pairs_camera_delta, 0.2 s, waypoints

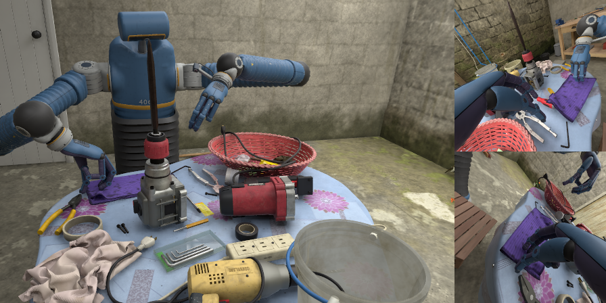R -375 96 921, -2 92 39, 89 -17 43, 32, tips 15 18 144, 24 65 142, 6 65 142, -9 31 71. L -99 -81 1013, -46 88 14, -4 -18 98, 34, tips 15 -16 145, 24 -66 142, 6 -66 142, -9 -31 71. Camera 1203, 4 -93 -38

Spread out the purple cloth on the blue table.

R: position x=+0 y=+2 z=+1 grip=+1 thumb thumb_x=+0 thumb_y=-1 thumb_z=+0 index index_x=+0 index_y=+1 index_z=+0 middle middle_x=+0 middle_y=+0 middle_z=+0 ring ring_x=+0 ring_y=+1 ring_z=+0 | L: position x=+0 y=+0 z=+0 grip=+1 thumb thumb_x=+0 thumb_y=+0 thumb_z=+0 index index_x=+0 index_y=-1 index_z=+0 middle middle_x=+0 middle_y=+0 middle_z=+0 ring ring_x=+0 ring_y=+0 ring_z=+0
